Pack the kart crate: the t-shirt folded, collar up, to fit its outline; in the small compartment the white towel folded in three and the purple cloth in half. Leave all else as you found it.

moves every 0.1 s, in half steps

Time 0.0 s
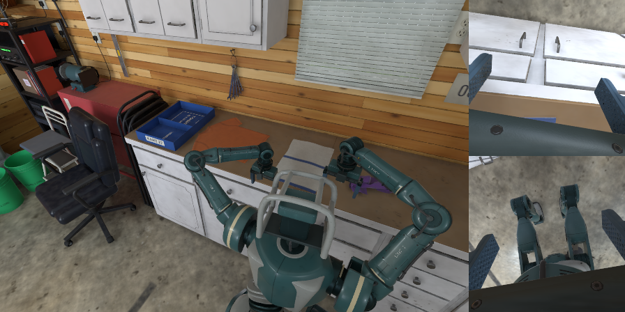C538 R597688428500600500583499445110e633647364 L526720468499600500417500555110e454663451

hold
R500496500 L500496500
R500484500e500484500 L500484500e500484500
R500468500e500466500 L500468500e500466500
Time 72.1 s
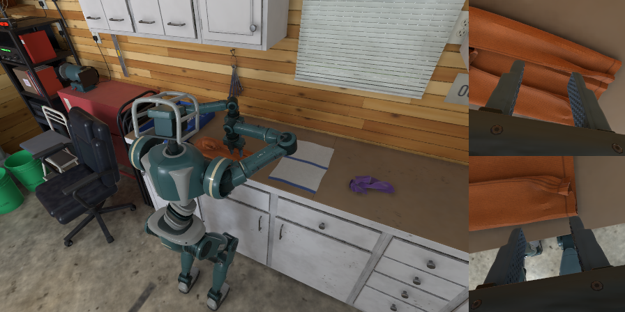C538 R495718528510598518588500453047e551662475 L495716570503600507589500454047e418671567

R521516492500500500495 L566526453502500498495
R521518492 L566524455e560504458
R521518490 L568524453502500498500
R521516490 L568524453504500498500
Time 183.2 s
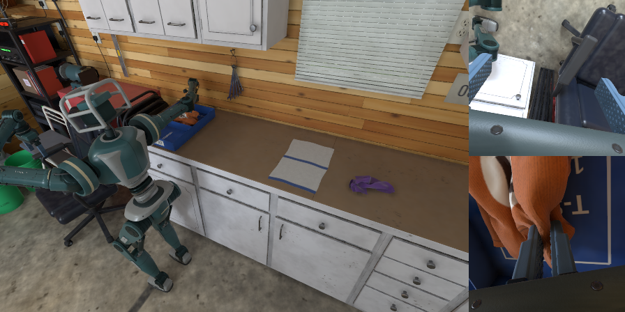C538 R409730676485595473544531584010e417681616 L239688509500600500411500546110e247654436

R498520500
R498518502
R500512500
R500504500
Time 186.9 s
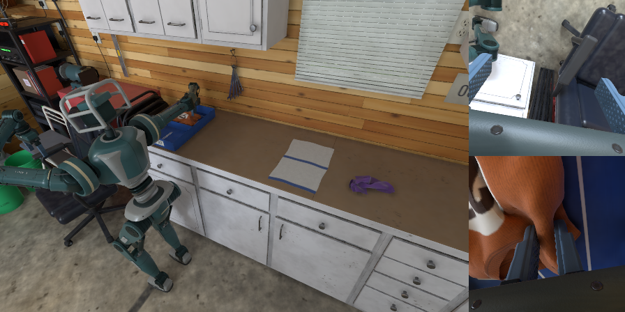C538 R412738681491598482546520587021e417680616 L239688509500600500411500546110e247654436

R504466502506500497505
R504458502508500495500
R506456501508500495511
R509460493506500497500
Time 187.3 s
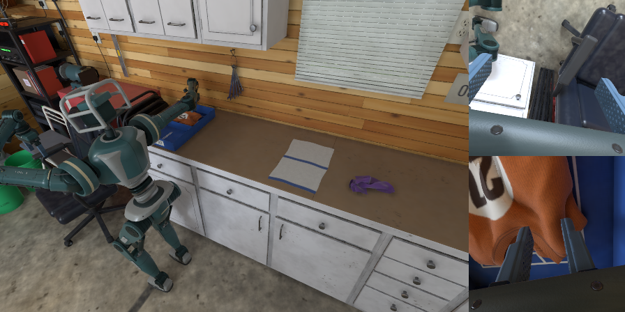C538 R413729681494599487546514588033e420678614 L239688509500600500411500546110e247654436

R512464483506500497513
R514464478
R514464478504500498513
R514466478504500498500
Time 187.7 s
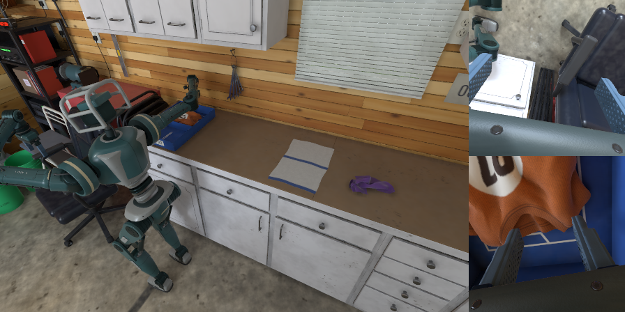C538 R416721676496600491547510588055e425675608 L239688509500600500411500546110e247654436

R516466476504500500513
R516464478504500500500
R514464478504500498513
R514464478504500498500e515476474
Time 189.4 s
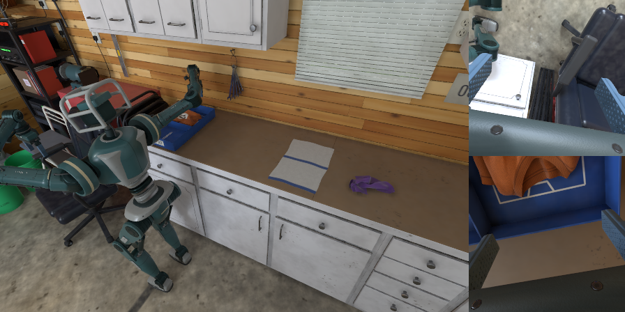C538 R425698662500600500547500588110e434660590 L239688509500600500411500546110e247654436

R443494492
R431492489
R431490489
R431492489
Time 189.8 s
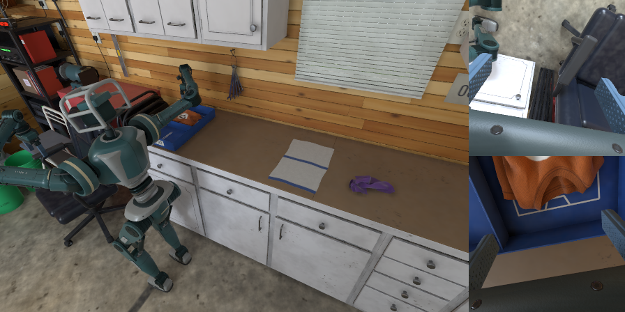C538 R412696660501600500547500588110e433658591 L239688508500600500411500546110e247654436

R435494491
R459496494
R486498497
hold
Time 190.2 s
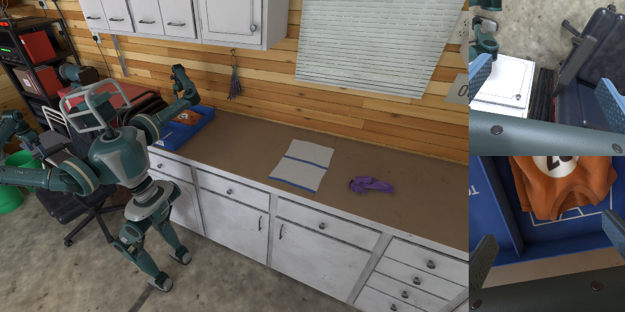C538 R403695659500600500547500588110e432658592 L239688509500600500411500546110e247654436

hold
B500501500
B497504500
R500500500 B491510500
B485517500
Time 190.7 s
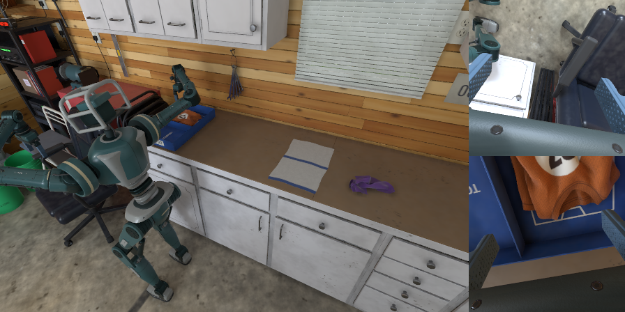C538 R403696657500600500547500588110e432658590 L240688507500600500411500546110e247654434

B480523500
B476528500
B473531500
B471533501
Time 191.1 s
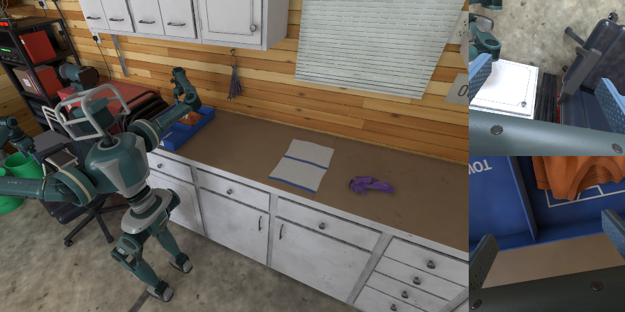C538 R406695642500600500547500588110e436658575 L243688491500600500411500546110e251654419

B470534501
B471533500
B474530500
B477526500
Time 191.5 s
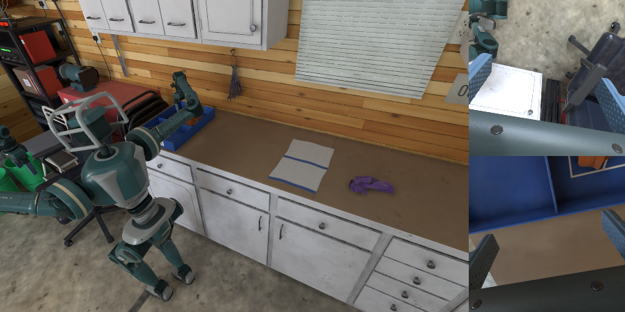C538 R411695623500600500547500588110e440658557 L248688472500600500411500546110e255654400

B481521500
B487515500
B493509500
B498503499
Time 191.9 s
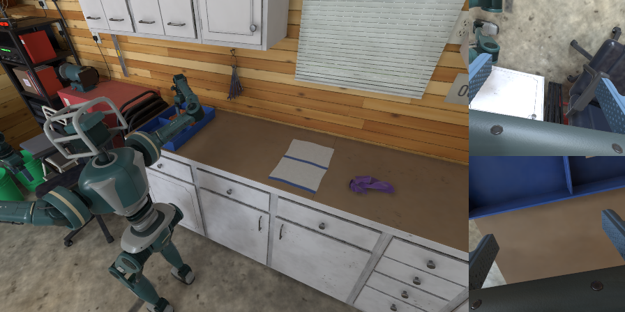C538 R413695614500600500547500588110e442658547 L250688463500600500411500546110e257654391

B500499495
B499498488
B497498481
B496498474
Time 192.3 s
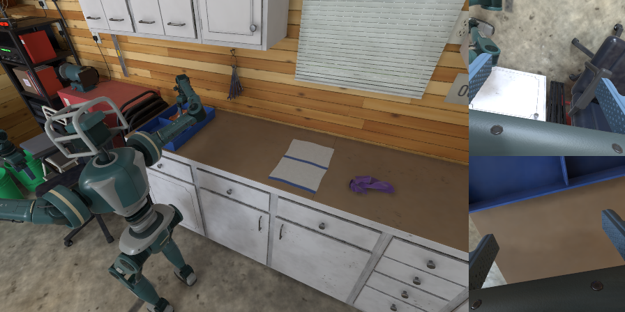C538 R419695613500600500550500587110e446658545 L251688468500600500413500549110e256654395

B495497468
B494497462
B493496456
B492496449
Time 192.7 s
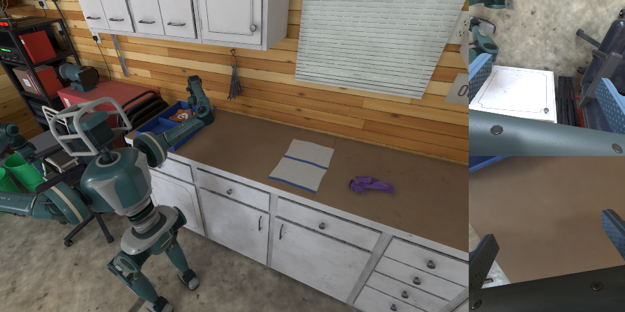C538 R439695606500600500559500581110e458658536 L256688480500600500419500559110e253654407

B492495444
B491495440
B490494435
B490494431
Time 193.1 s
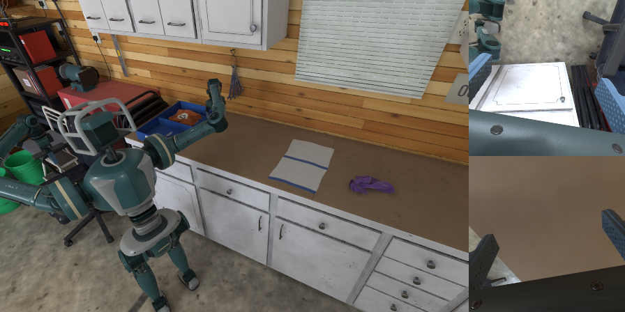C538 R470695590500600500573500569110e476658517 L267688499500600500431500572110e251654428

B490494427
B489494424
B488493421
B488493419
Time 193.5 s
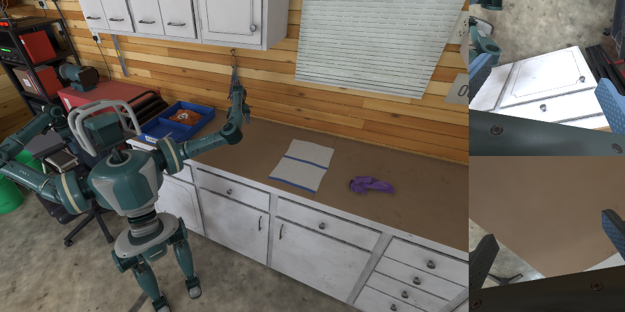C538 R503695562500600500586500550110e493658490 L285688520500600500449500586110e254654454

B487493417
B487493415
B487493415
B488493415
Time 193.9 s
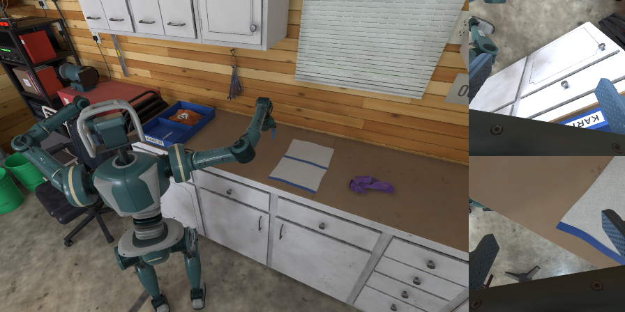C538 R533695523500600500596500527110e504658456 L311688538500600500473500596110e264654482

B488493416
B488493417
B488493418
B488493420
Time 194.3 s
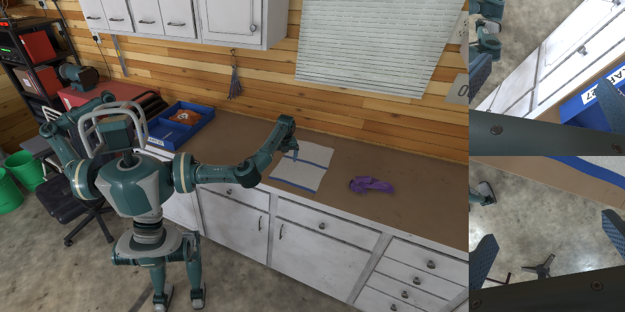C538 R551695479500600500600500502110e507658421 L340688548500600500498500600110e280654506

B488493423
B489493426
B490494430
B490494434
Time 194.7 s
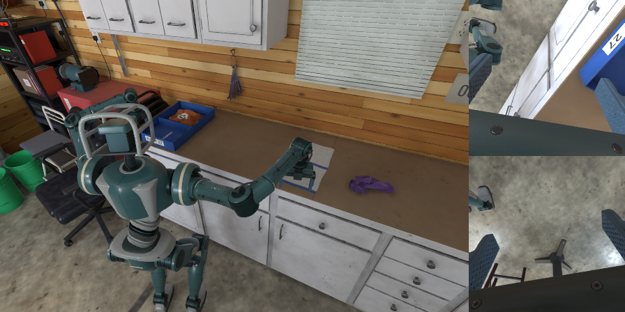C538 R557695436500600500598500479110e501658389 L368688551500600500520500598110e300654524

B491495438
B492495443
B493496449
B493496454
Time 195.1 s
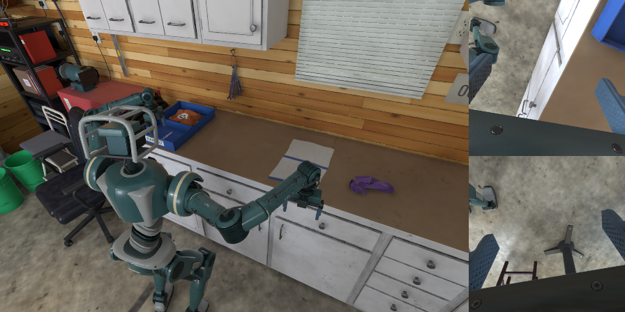C538 R556695403500600500593500463110e492658367 L389688549500600500537500593110e317654534

B494496459
B495496466
B496497472
B497498479
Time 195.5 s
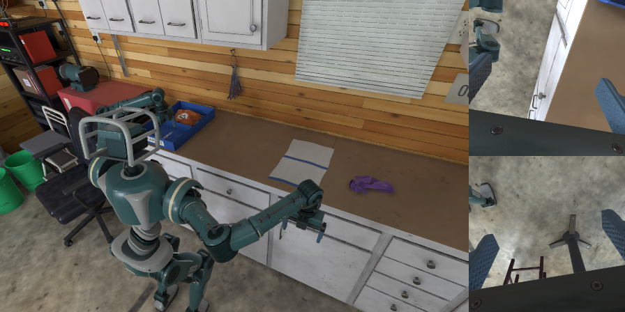C538 R552695383500600500588500453110e485658353 L402688546500600500547500588110e329654539

B498499486
B499500492
B500499497
B500497500
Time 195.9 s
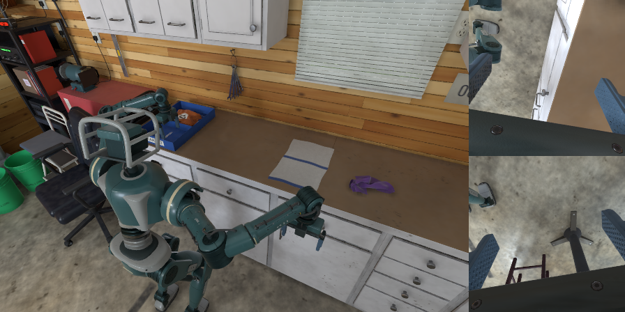C538 R550695377500600500587500450110e483658350 L405688545500600500549500587110e332654540

B501495501
B502492500
B502489500
B502486500
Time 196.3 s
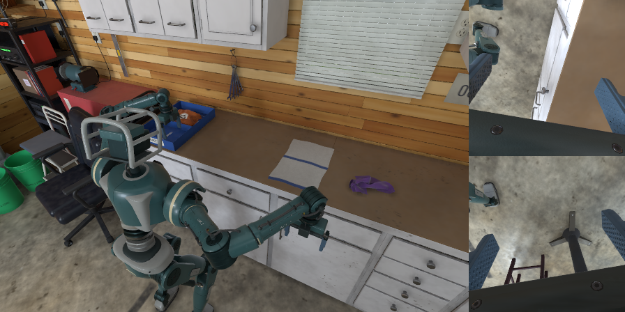C538 R553695377500600500587500450110e486658349 L408688544500600500549500587110e335654539

B503484500
B504482500
B504479500
B504476500
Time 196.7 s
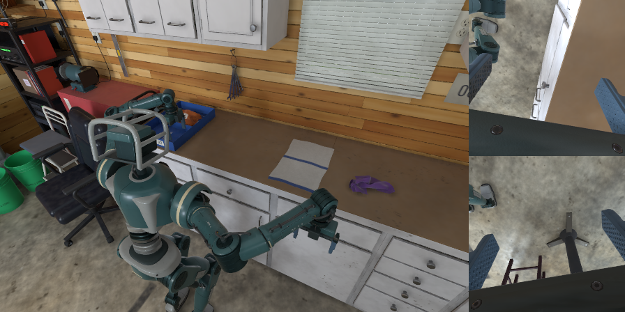C538 R561695374500600500587500451110e493658347 L415688542500600500549500587110e343654536

B505474500
B505472500
B505471500
B506469501
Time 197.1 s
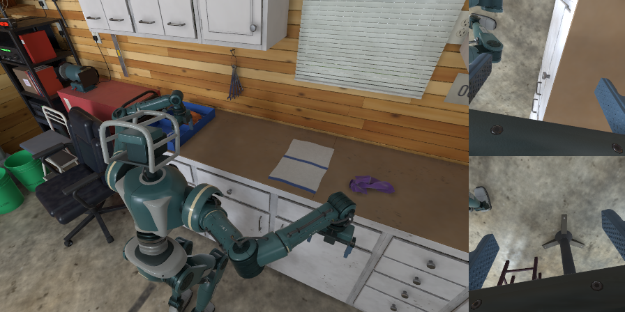C538 R572695370500600500587500451110e505658343 L427688537500600500549500587110e354654532

B507467501
B507465500
B506464500
B507463500
